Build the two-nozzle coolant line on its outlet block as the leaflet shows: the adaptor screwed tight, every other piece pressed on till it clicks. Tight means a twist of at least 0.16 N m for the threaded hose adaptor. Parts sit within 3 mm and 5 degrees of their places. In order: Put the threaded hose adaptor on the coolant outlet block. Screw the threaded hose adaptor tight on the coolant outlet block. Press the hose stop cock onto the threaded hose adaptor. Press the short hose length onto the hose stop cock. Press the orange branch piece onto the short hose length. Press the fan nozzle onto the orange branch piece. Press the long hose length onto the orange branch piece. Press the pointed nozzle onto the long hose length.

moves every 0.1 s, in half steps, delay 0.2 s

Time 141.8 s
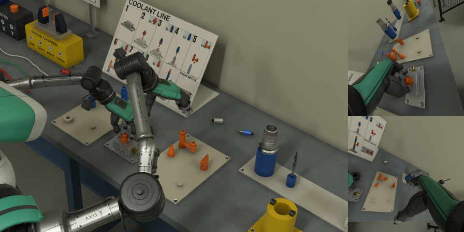C538 R497740560500600500586500550096t515488623i521606624m504606625r487607622l472604602e487730472 L467795601500600500402500522009t508471624i522436626m507457570r490460564l478460557e363766619

Lt501487499
Lt496500500i504501500
Lt495503500i505498500
Lt496504500i503497500
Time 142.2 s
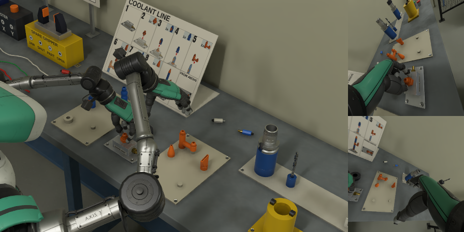C538 R497740560500600500586500550096t515488623i521606624m504606625r487607622l472604602e487730472 L467795600500600500402500522002t502466624i528440626m507457570r490460564l478460557e363766619

Lt502507500i497494500
Lt510508500i490492500
Lt515508500i485493500
Lt513504500i488497500
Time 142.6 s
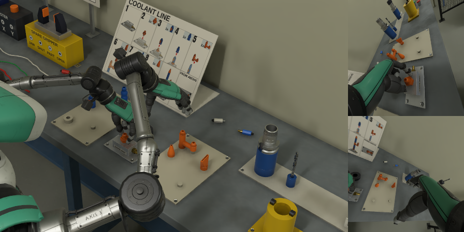C538 R497740561500600500586500550096t515488623i521606624m504606625r487607622l472604602e487730472 L467795601500600500402500522009t500470625i530436626m507457570r490460564l478460557e363766619

Lt508498499i493503499
Lt504491498i499509498
Lt502487498i501512498
Lt499488498i502511498
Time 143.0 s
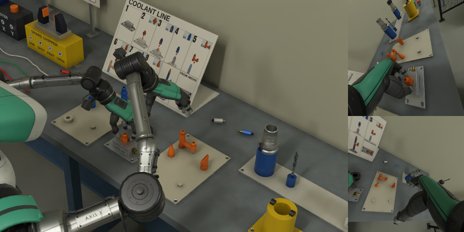C538 R497740560500600500586500550096t515488623i521606624m504606625r487607622l472604602e487730472 L467795601500600500402500522016t514475625i516432626m507457570r490460564l478460557e363766619

Lt498489498
Lt497489497i503511497
Lt497488497i504511497
Lt496487498i504512497
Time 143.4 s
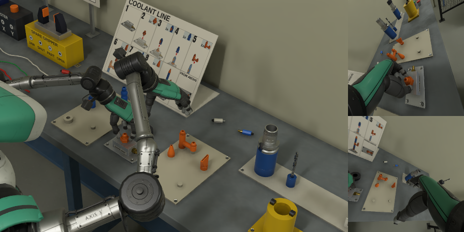C538 R497740560500600500586500550096t515488623i521606624m504606625r487607622l472604602e487730472 L467795601500600500402500522012t513472625i517435626m507457570r490460564l478460557e363766619

Lt497486498i504512497
Lt497486498i503513497
Lt499486498i502513497
L500500500i500513497
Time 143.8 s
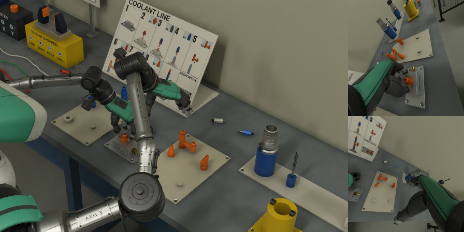C538 R497740560500600500586500550096t515488623i521606624m504606625r487607622l472604602e487730472 L467795601500600500402500522007t506469624i524437626m507457570r490460564l478460557e363766619

Lt497499500i503502500
Lt495502500i504499500
Lt495503500i504498500
Lt500505500i500495500
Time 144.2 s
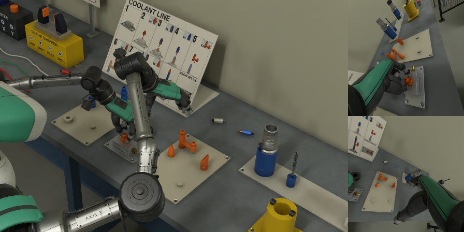C538 R497740560500600500586500550096t515488623i521606624m504606625r487607622l472604602e487730472 L467795600500600500402500522002t501466624i529440626m507457570r490460564l478460557e363766619

Lt507507500i493493500
Lt514508500i487492500
Lt515506500i486494500
Lt510501500i491500500
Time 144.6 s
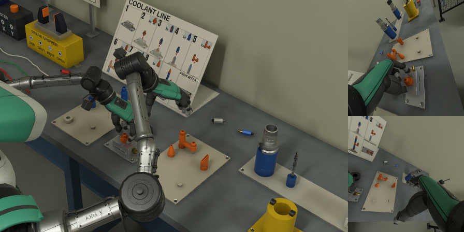C538 R497740560500600500586500550096t515488623i521606624m504606625r487607622l472604602e487730472 L467795601500600500402500522010t500471624i529435626m507457570r490460564l478460557e363766619

Lt505494499i496507499
Lt502488498i500513498
Lt499488498i501512498
Lt498489498
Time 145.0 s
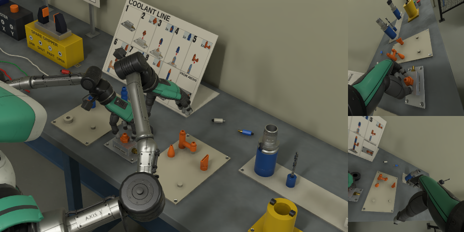C538 R497740560500600500586500550096t515488623i521606624m504606625r487607622l472604602e487730472 L467795601500600500402500522015t515475624i516433626m507457570r490460564l478460557e363766619

Lt497488498i503511497
Lt497488498i504511497
Lt497487498i505512497
Lt497486498i505512497
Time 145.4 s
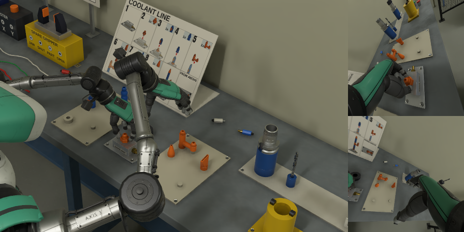C538 R497740560500600500586500550096t515488623i521606624m504606625r487607622l472604602e487730472 L467795600500600500402500522012t512473625i517435626m507457570r490460564l478460557e363766619

Lt497486498i504513497
Lt498486498i502513497
Lt500486498i500513497
Lt496497500i503503500
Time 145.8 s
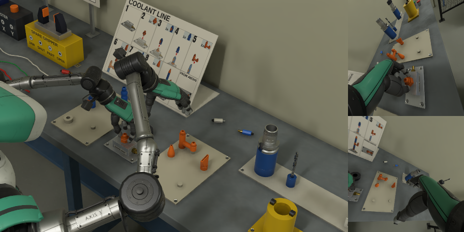C538 R497740560500600500586500550096t515488623i521606624m504606625r487607622l472604602e487730472 L467795601500600500402500522006t505468625i525438626m507457570r490460564l478460557e363766619

Lt496500500i504500500
Lt495502500i504498500
Lt498504499i502497499
Lt504507500i496494500
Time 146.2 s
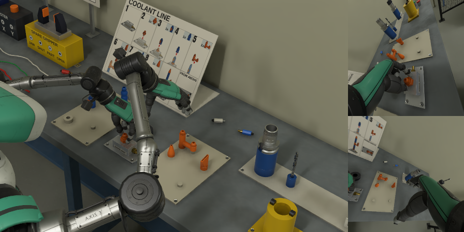C538 R497740560500600500586500550096t515488623i521606624m504606625r487607622l472604602e487730472 L467795601500600500402500522003t500466625i530440626m507457570r490460564l478460557e363766619

Lt512508500i489492500
Lt515507500i485493500
Lt512503499i488498499
Lt506497499i494505499
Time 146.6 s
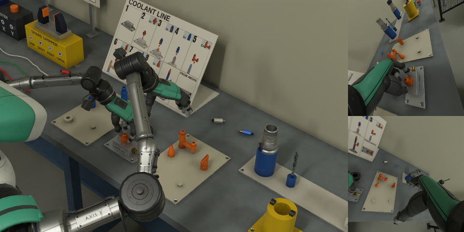C538 R497740560500600500586500550096t515488623i521606624m504606625r487607622l472604602e487730472 L467795601500600500402500522014t506474625i524432626m507457570r490460564l478460557e363766619

Lt503490498i499511498
Lt502487498i501513498
Lt499488498i502511498
Li503511498
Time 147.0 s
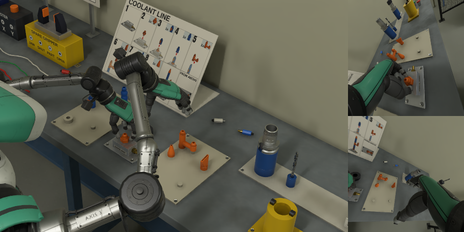C538 R497740560500600500586500550096t515488623i521606624m504606625r487607622l472604602e487730472 L467795601500600500402500522013t514474624i515434625m507457570r490460564l478460557e363766619

Lt497488498i504511497
Lt497487498i505512497
Lt497486498i505512497
Lt498486498i504513497
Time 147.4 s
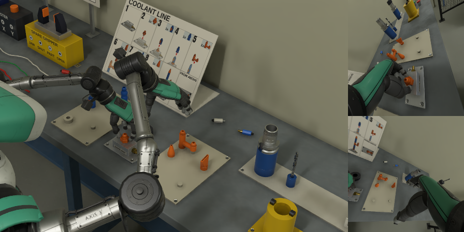C538 R497740560500600500586500550096t515488623i521606624m504606625r487607622l472604602e487730472 L467795601500600500402500522012t512473624i517434626m507457570r490460564l478460557e363766619

Lt499486498i503513497
Lt500486498i501513497
Li499513497
Lt497499500i503502500
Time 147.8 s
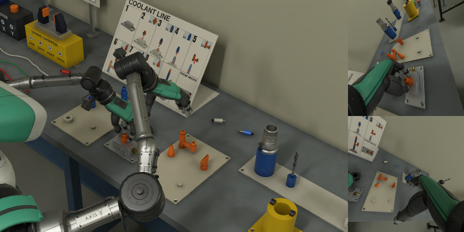C538 R497740560500600500586500550096t515488623i521606624m504606625r487607622l472604602e487730472 L467795601500600500402500522006t504468624i526438626m507457570r490460564l478460557e363766619

Lt495502501i504498500
Lt496503500
Lt501505500i498495500
L500500500t509508500i492492500
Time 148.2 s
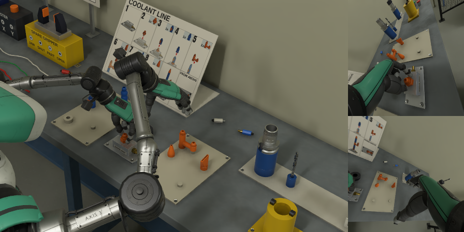C538 R497740560500600500586500550096t515488623i521606624m504606625r487607622l472604602e487730472 L467795601500600500402500522004t499467625i531440626m507457570r490460564l478460557e363766619

Lt515508500i487492500
Lt514506500i487495500
Lt509499499i492502499
Lt504492499i497509499
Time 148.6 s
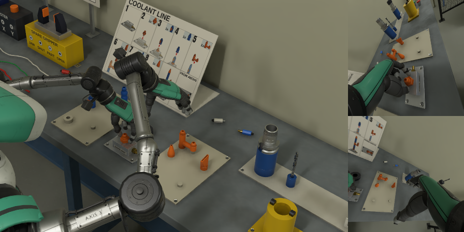C538 R497740560500600500586500550096t515488623i521606624m504606625r487607622l472604602e487730472 L467795601500600500402500522015t506474625i524432626m507457570r490460564l478460557e363766619

Lt502488498i500513498
Lt499488498i501512498
Li502511497
L499500498t497488498i503511497
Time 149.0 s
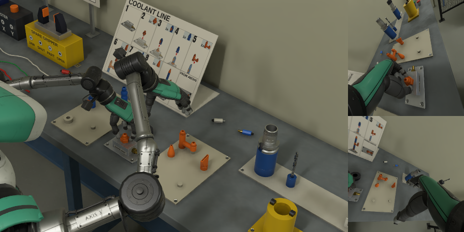C538 R497740560500600500586500550096t515488623i521606624m504606625r487607622l472604602e487730472 L467795601500600500402500522013t514474625i515434626m507457570r490460564l478460557e363766619

Li504511497
Lt497486498i505512497
Lt497486498i505513497
Lt498485498i504514497
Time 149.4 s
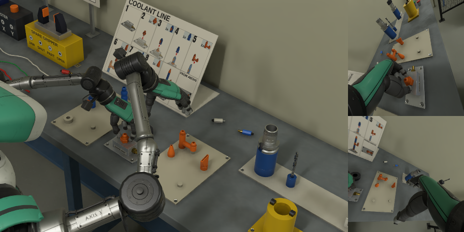C538 R497740560500600500586500550096t515488623i521606624m504606625r487607622l472604602e487730472 L467795601500600500402500522012t511473625i518435626m507457570r490460564l478460557e363766619

Lt499486498i502514497
Lt501486499i500513497
Lt498498500i503503500
Lt497501500i504500500
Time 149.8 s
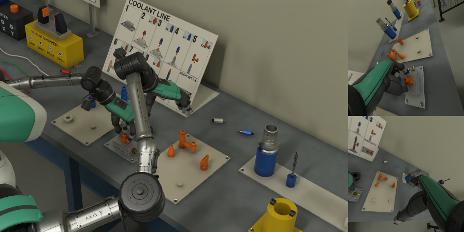C538 R497740560500600500586500550096t515488623i521606624m504606625r487607622l472604602e487730472 L467795600500600500402500522005t503467624i527438626m507457570r490460564l478460557e363766619

Lt496503500i504498500
Lt499504500i501496499
Lt505507500i494493500
Lt513508500i488492500
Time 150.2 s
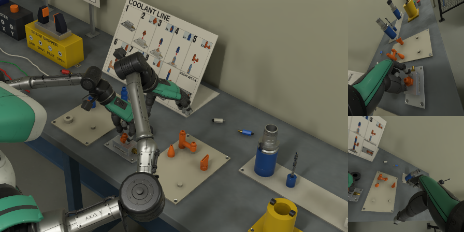C538 R497740560500600500586500550096t515488623i521606624m504606625r487607622l472604602e487730472 L467796601500600500402500522005t497468625i532439626m507457570r490460564l478460557e363766619

Lt515507500i485494500
Lt511502499i490499499
Lt505495499i495506499
Lt502489498i499511498
